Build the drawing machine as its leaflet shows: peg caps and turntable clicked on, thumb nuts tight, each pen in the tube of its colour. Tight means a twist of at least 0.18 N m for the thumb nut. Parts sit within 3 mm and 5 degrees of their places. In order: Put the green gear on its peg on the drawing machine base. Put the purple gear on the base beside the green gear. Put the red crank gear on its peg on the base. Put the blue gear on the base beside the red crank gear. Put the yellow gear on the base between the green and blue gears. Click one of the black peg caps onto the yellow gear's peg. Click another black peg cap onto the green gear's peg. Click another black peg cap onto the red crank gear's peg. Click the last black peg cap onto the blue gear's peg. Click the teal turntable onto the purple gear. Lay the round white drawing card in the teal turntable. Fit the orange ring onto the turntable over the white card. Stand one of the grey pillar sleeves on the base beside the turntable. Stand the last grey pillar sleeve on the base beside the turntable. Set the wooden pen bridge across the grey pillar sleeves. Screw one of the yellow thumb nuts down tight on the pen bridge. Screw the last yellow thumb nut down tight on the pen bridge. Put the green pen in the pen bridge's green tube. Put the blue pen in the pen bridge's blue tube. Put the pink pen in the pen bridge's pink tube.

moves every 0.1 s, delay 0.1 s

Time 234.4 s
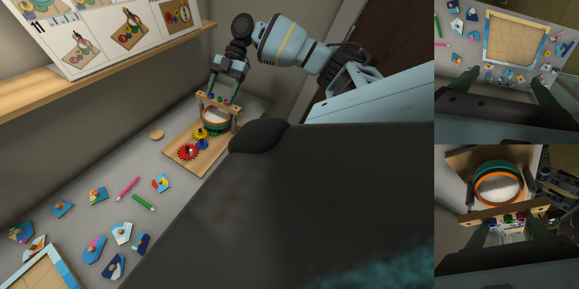C552 R501584367463577448582501443078e583551350 L391565233500600500442500419110e391543164 E445552

R500504500
hold
hold
hold
R500508500
R500516500e502498499
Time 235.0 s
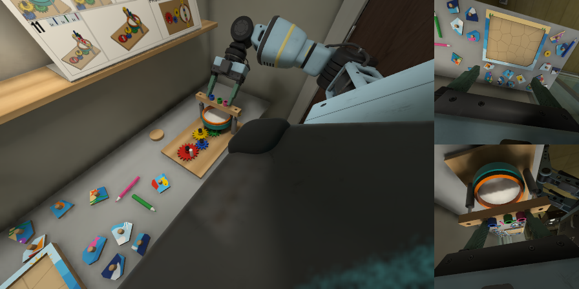C552 R501585367463577448582501443078e583552349 L391565233500600500442500419110e391543164 E445552

R500516500
R500510500
R501506500
hold
R500500500
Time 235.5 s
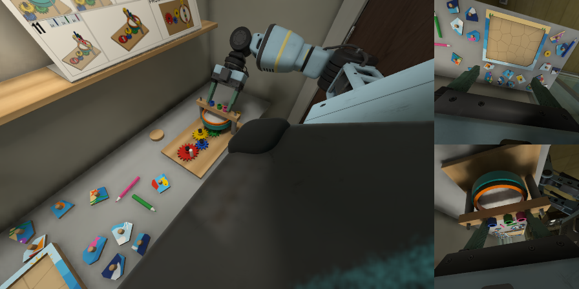C552 R501592367463577448582501443078e583552349 L391565233500600500442500419110e391543164 E445552

hold
R500500500500500500514
R500500500500500500509
hold
hold
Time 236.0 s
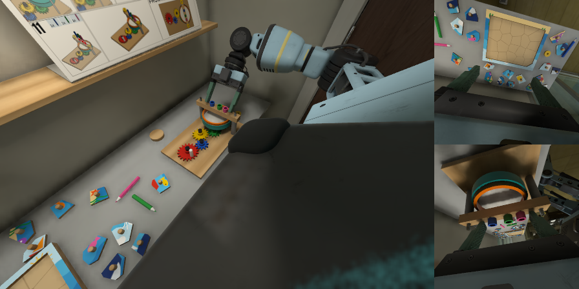C552 R501592367463577448582501443092e583552349 L391565233500600500442500419110e391543164 E445552

hold
hold
hold
hold
R500495500
R500490500
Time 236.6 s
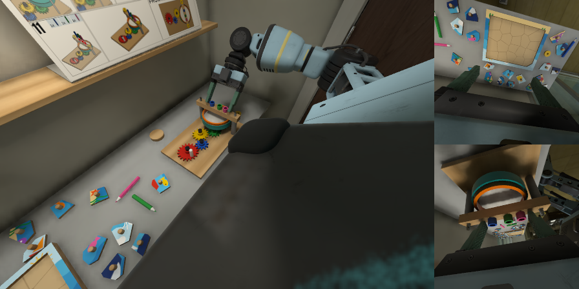C552 R501590367463577448582501443087e583552349 L391565233500600500442500419110e391543164 E445552

R500487500
R500487500
R500492500
hold
hold
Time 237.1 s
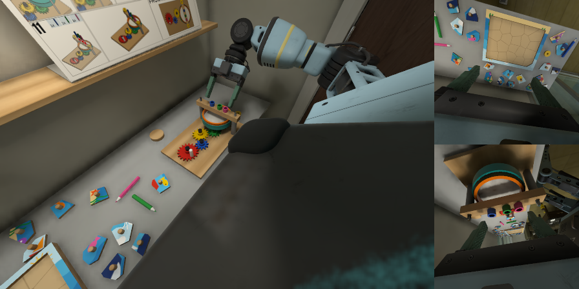C552 R501586367463577448582501443087e583551350 L391565233500600500442500419110e391543164 E445552

R506501506503499498460
R512501512506497496460
R518502517510496494460
R522504520512495492470
R523509520513495492500
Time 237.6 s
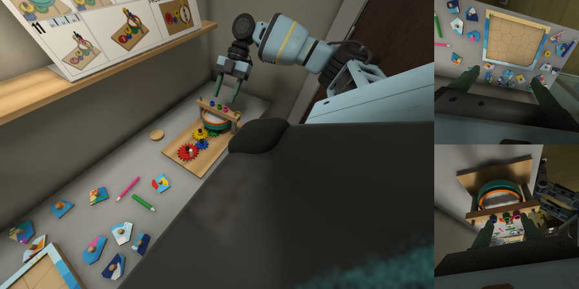C552 R508587374472586457585501448043e583550350 L391565233500600500442500419110e391543164 E445552

R521514519514495492500
R518521517515495492500
R516525515515495492500
R515527515514495492500
R515527515514495493500
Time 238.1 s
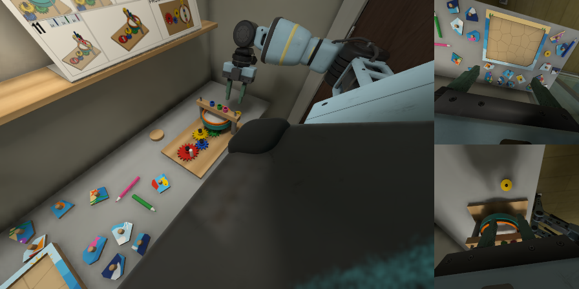C552 R519600384491598483590501457042e586548348 L391565233500600500442500419110e391543164 E445552

R514528514514495494500
R513527512514495494500
R509524509510496496500
R505519506506498498500
R503511503503499499500
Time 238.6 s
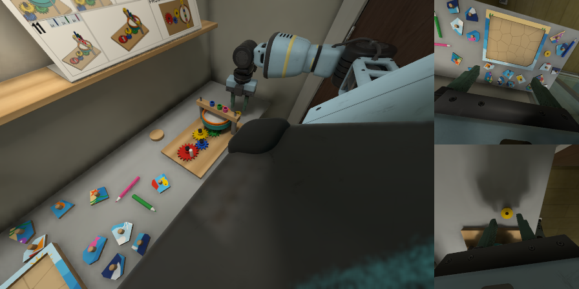C552 R524612389499600500593501463042e588547347 L391565233500600500442500419110e391543164 E445552

R501503501
hold
hold
R498508500
R498515499500499500500
R499516499
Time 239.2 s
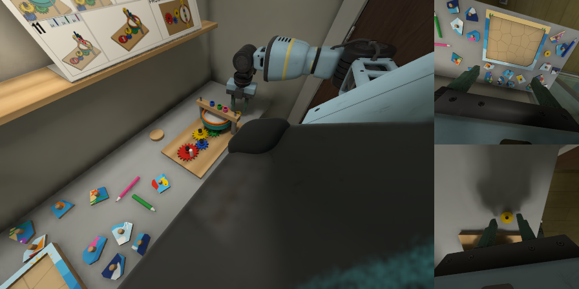C552 R523617389499600501593501464042e588549347 L391565233500600500442500419110e391543164 E445552

R500512500
R500507500
R500503500
hold
hold
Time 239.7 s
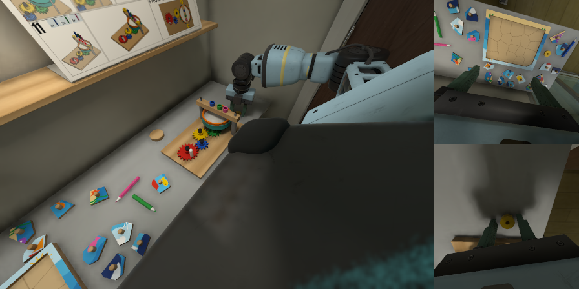C552 R523620389499600501594501465042e587550347 L391565233500600500442500419110e391543164 E445552

R500500500500500500460
R500500500500500500460
R500499500500500500461
hold
hold
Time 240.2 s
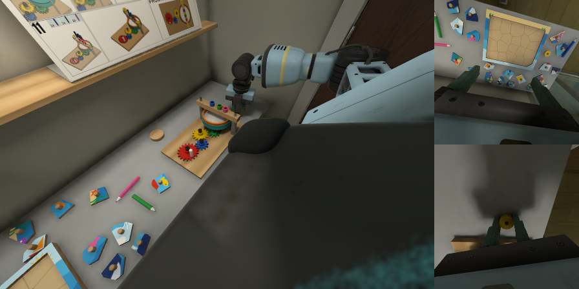C552 R523620389499600501594501465028e587550347 L391565233500600500442500419110e391543164 E445552

hold
R500496500
R500491499500499500500
R499481495500496500500
R497473491500492500500
R496469486500487500500
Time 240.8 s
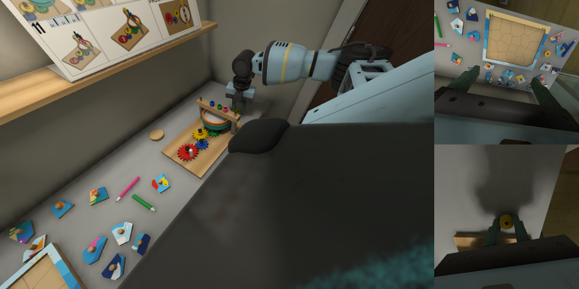C552 R523612387499600501596501470028e589547347 L391565233500600500442500419110e391543164 E445552

R496469482500484500500
R496470480499482500500
R495470480499482500500
R494472479499483500500
R495473478500483500500
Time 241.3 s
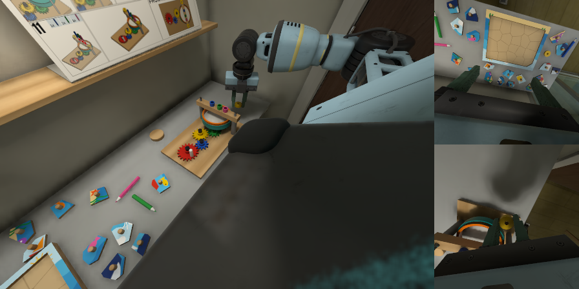C552 R520597377499600501600501499028e592541345 L391565233500600500442500419110e391543164 E445552

R495476476500482500500
R494479474500483500500
R493480472500483500500
R494483473500484500500
R495491479499487500500
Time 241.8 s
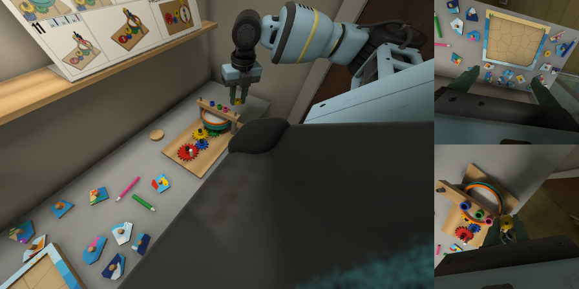C552 R517585363499600502595501532028e593538345 L391565233500600500442500419110e391543164 E445552

R497497486499492499500
R498500493499496500500
hold
R500500499500500500500
hold
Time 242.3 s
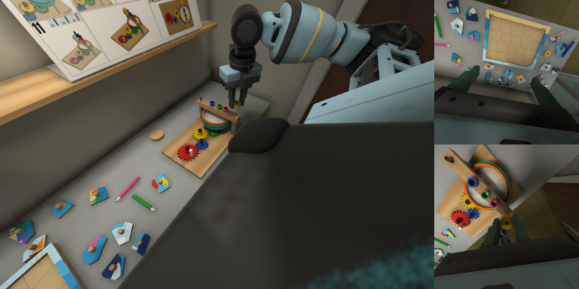C552 R516584358499600501591501542028e592539345 L391565233500600500442500419110e391543164 E445552

R500500500
R500501500
R500502500501500500500
R500504499
R500505499
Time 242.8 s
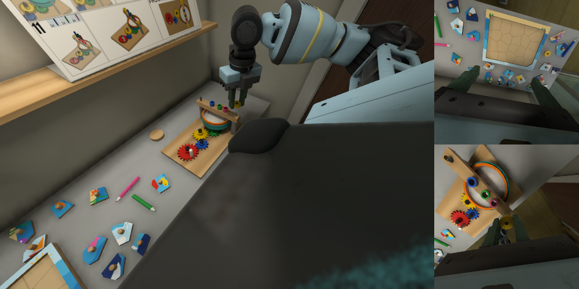C552 R516585357499600502591500542028e592539345 L391565233500600500442500419110e391543164 E445552

R500505500
R500505500
R500506500
R500506500
R500505500
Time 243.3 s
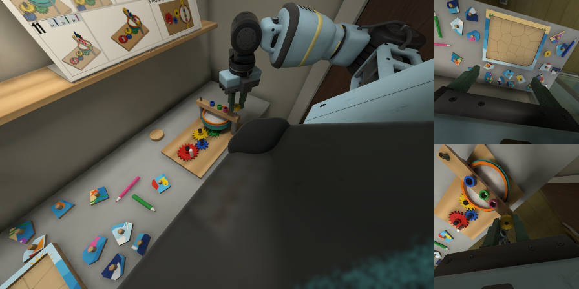C552 R516588357499600502591500542028e593539345 L391565233500600500442500419110e391543164 E445552

R500505500
R500505500
R500506500
R500506500
R500505500
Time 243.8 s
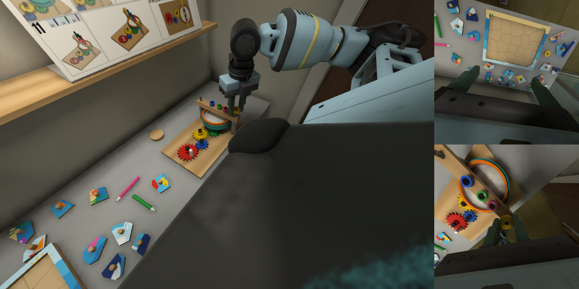C552 R516591357499600502591500542028e593539345 L391565233500600500442500419110e391543164 E445552

R500505500
R500505500
R500505500
R500503500
hold
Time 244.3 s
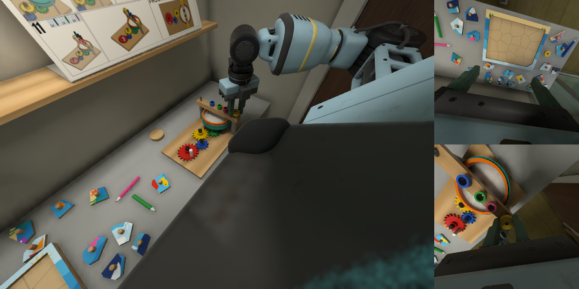C551 R516593357499600502591500542028e593539345 L391565233500600500442500419110e391543164 E445552

R500502500500500499500
hold
hold
R500502501500522500500
R500501501500544501500
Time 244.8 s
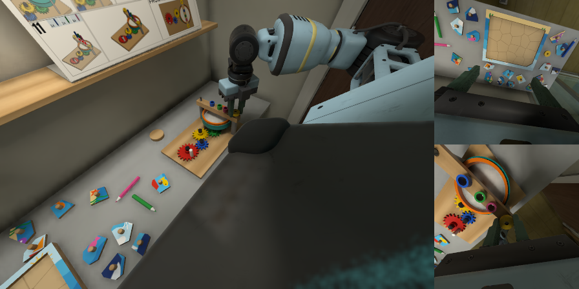C551 R516593357500600502598500521027e592539345 L391565233500600500442500419110e391543164 E445552

R500501500500552501500
R500501500500552501500
R500501500500552501500
R500501500501552501500
R499501500501552501500
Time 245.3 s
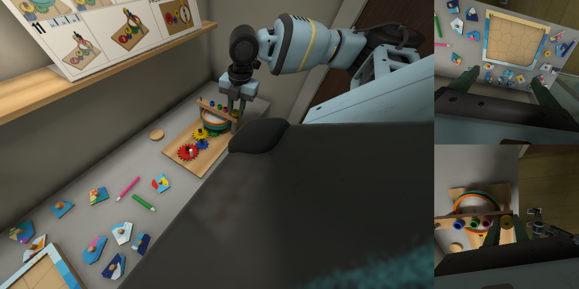C552 R516593357500600502578501438027e592539345 L391565233500600500442500419110e391543164 E445552

R499501500501552501500
R499501501501552502500
R499501501501553502500
R499501501501552501500
R499501501501552501500
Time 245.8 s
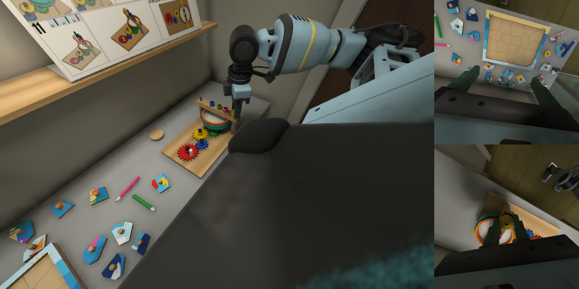C551 R516593357500600501492501400027e592539345 L391565233500600500442500419110e391543164 E445552

R499501501501552501500
R499501501501552501500
R499501501501553501500
R499501502501552501500
R499501502501552501500
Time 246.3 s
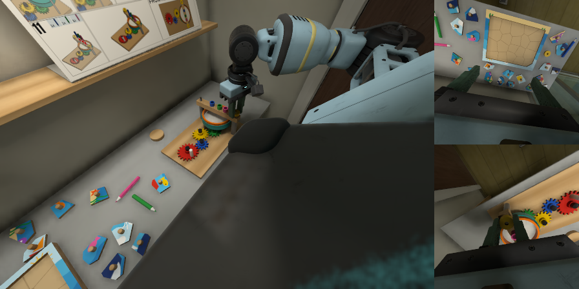C551 R516593357500600501413501451027e592539345 L391565233500600500442500419110e391543164 E445552

R499501502501552501500e500502500
R500501502501552501500
R500501502501552502500
R500501502502553502500
R500501502502552501500
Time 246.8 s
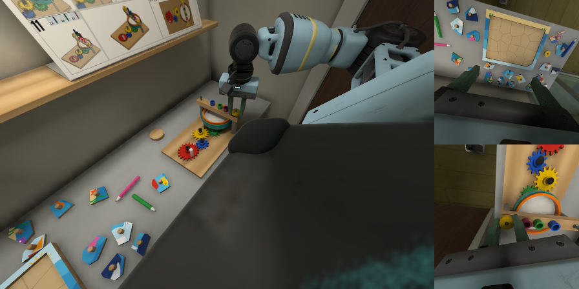C551 R516592357500600501416499555027e593539345 L391564233500600500442500419110e391542164 E445552

R500501502501552501500
R500501502501548501500
R500501502501531501500
hold
hold
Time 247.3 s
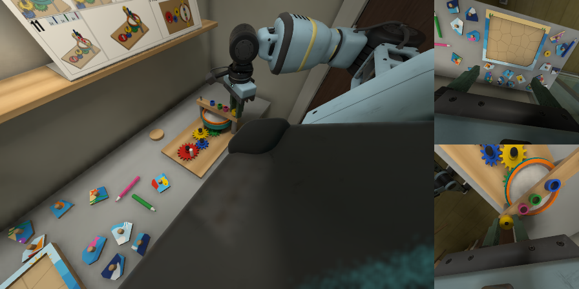C551 R516592357500600501458499591027e592539345 L391564233500600500442500419110e391542164 E445552

hold
R500500500500500500500 Le500496498
hold
hold
hold
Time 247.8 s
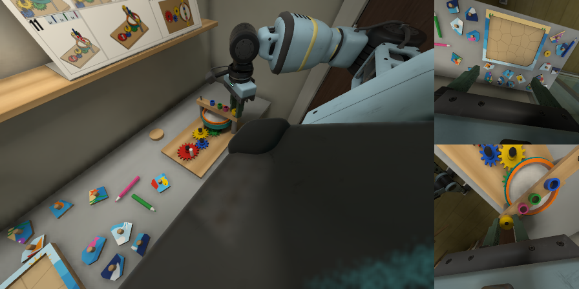C552 R516592357500600501458499591027e592538345 L391564233500600499442500419110e391541164 E445552

R500500500500500500514
R500500500500500500507
hold
hold
R500500501501491500500
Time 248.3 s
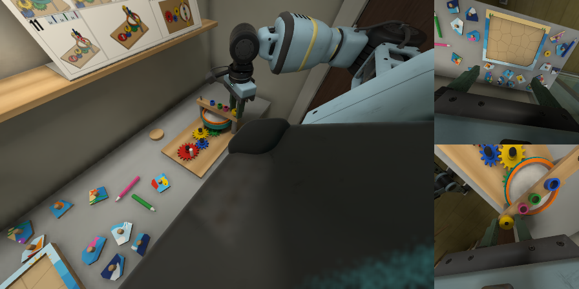C552 R516592357500600501457499590034e592538345 L391564233500600500442500419110e391541164 E445552

R500501501501471500500
R500501501500455500500
R500500500500449500500
R500500500500448500500
R500500500500447499500
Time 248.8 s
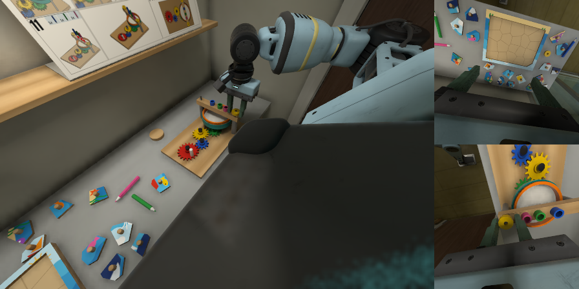C552 R516592357499600502407498536034e593537344 L391564233500600500442500419110e391541164 E445552

R500500500500447499500
R500500500499448500500
R500500500499448500500
R500500500500447500500
R500500499500448500500
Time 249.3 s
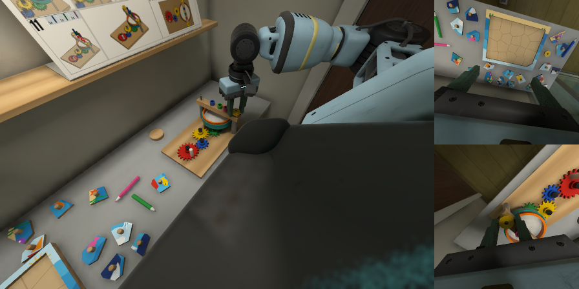C552 R516592357499600500419499441034e593537344 L391564233500600500442500419110e391541164 E445552

R500500499500448499500
R500500500500448499500
R501500500500448500500
R501500500500448500500
R500500500500447499500
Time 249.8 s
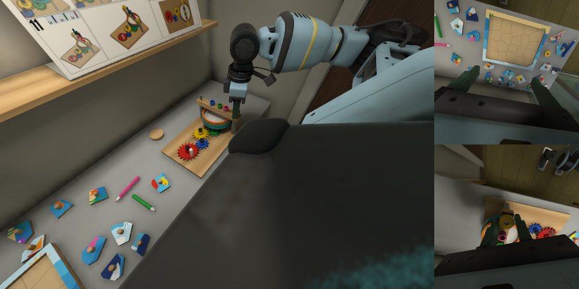C552 R516592357500600500514500401034e593538345 L391564233500600500442500419110e391541164 E445552

R500500500500448499500
R500500500499448500500
R500500500499447500500
R500500500500448500500
R500500500500448500500
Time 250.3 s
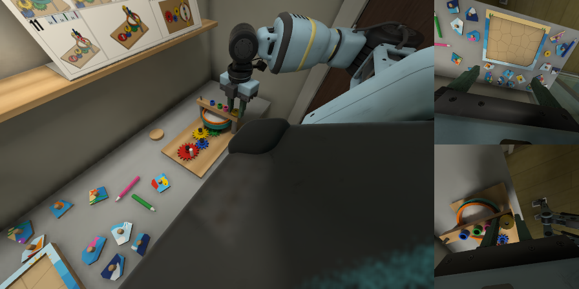C552 R516592357501600500586500449034e592539345 L391564233500600500442500419110e391541164 E445552

R500500500500448500500
R500500500500448500500
R500500500500447500500
R500500500500448500500
R500500500500448500500
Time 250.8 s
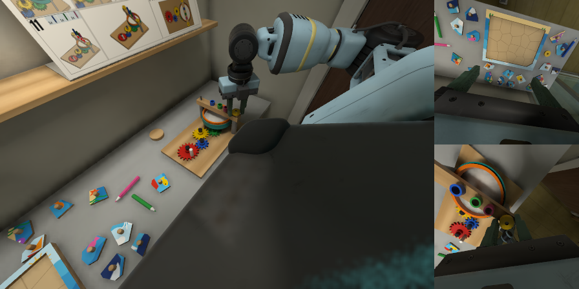C552 R516592357501600501590499543034e592539345 L391564233500600500442500419110e391541164 E445552

R500500500500456500500
R500500500500476500500
hold
hold
R499499501500500500466
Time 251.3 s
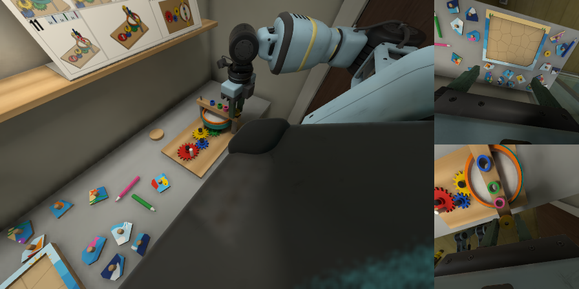C552 R516592357500600502565499576034e592538345 L391564233500600500442500419110e391541164 E445552

R499498501499504501500
R499499500499522501500
R499499500500541501500
R499499500500550501500
R499499500500553501500
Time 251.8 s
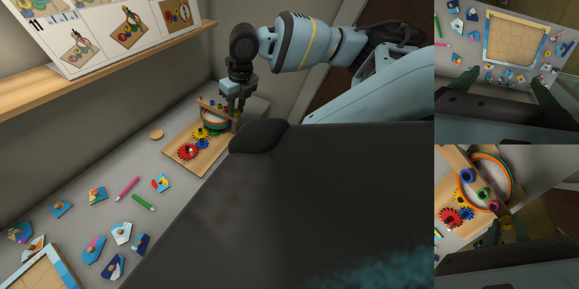C552 R516592357500600501597500524029e592538345 L391564233500600500442500419110e391541164 E445552

R499499500500552501500
R498499500500549501500
R498499500500538501500
R498499500500525501500
R498499500500519501500
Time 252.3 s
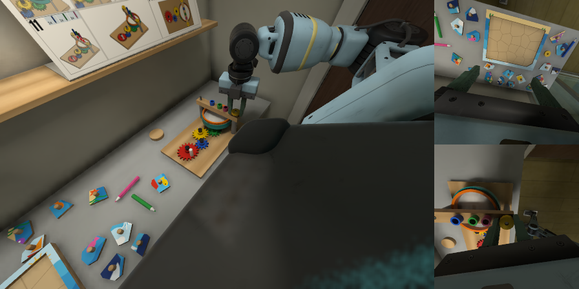C552 R516592357500600500589500455029e592538345 L391564233500600500442500419110e391541164 E445552

R498499500500517501500
R498499500500517501500
R498499500500519501500
R498499500500531501500
R497499500500542501500e500504501
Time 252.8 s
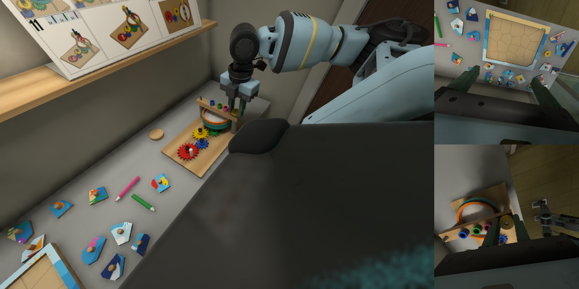C552 R516592357500600500560500420029e592537345 L391564233500600500442500419110e391541164 E445552

R497499500500536501500
R498499500500524501500
R498499500500518501500
R498499500500518501500
R498499500500517501500
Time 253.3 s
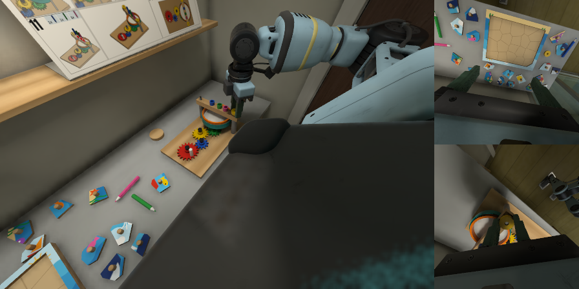C552 R516592357499600500522500402029e592538345 L391564233500600500442500419110e391541164 E445552

R498499500500519501500
R498499500500532501500
R498499500500542501500
R498499500500536500500
R498499501500524500500
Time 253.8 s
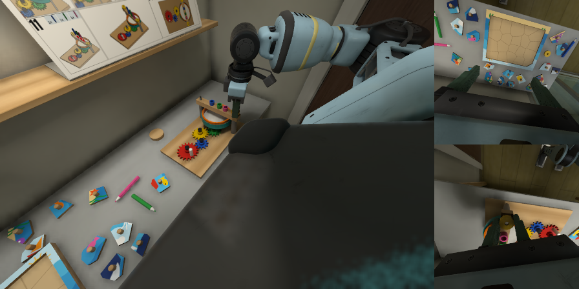C552 R516592357499600500466500406029e592538345 L391564233500600500442500419110e391541164 E445552

R498499500501519501500
R498499500501517501500
R499499500500517500500
R499499500500519500500
R499499500500532500500
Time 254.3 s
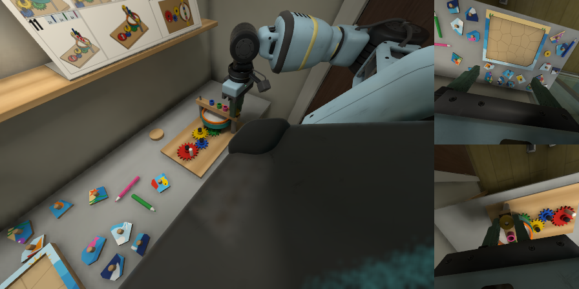C552 R516592357499600501435500424029e593537345 L391564233500600500442500419110e391541164 E445552

R499499500500545501500
R499499500500550501500
R499499500500549500500
R499499500500537500500
R499499500500525501500
